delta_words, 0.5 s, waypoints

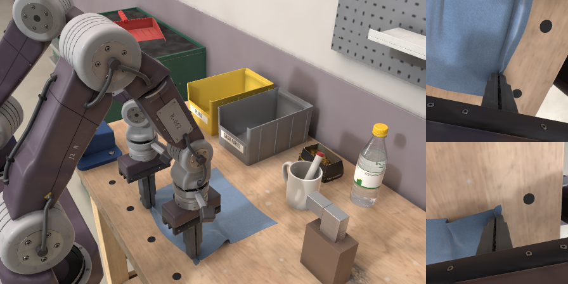R -40 689 627, 0 100 0, -79 0 -61, 2. L -155 689 783, 0 100 0, -80 0 -61, 2. Camera 1582, 0 55 84, 100 0 0

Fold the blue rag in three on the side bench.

R left 2 up 4 tipaway 0 close 2 L up 4 tipaway 0 open 1
